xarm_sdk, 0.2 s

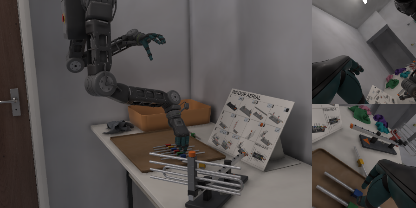R 352 -265 53, -1 10 -99, 7 -99 -10, 10, tips 15 29 124, 15 64 125, 6 43 74, -10 40 66. L 359 121 459, 25 -66 -71, -24 67 -70, 96, tips 15 12 123, 21 -106 124, 4 -106 125, -13 -107 122. Base. Camera -186 -1776 579, 27 94 -20, 96 -28 -4
right.set_servo_cartesian([351.5, -265.2, 53.0, -174.2, -0.1, 4.3])
right.set_gripper_position(87)
right.move_thumb(15.1, 28.9, 124.4)
right.move_index(15.4, 64.1, 125.4)
right.move_middle(6.0, 43.3, 74.1)
right.move_ring(-9.8, 40.4, 65.5)
left.set_servo_cartesian([358.9, 121.3, 459.1, -135.3, 0.2, -159.8])
left.set_gripper_position(850)
left.move_thumb(15.1, 12.0, 123.1)
left.move_index(21.1, -105.7, 124.2)
left.move_middle(4.0, -106.2, 125.3)
left.move_ring(-12.5, -106.9, 121.5)
base.move(0.0, 0.0, 0.0)

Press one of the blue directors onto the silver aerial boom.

right.set_servo_cartesian([353.4, -266.6, 31.0, -174.3, -0.4, 4.3])
right.set_gripper_position(86)
right.move_thumb(15.0, 29.5, 123.6)
right.move_index(15.2, 64.3, 125.4)
right.move_middle(5.9, 43.3, 74.0)
right.move_ring(-9.8, 40.5, 65.1)
left.set_servo_cartesian([358.8, 121.5, 459.0, -135.3, 0.2, -159.8])
base.move(0.1, 0.0, 0.0)
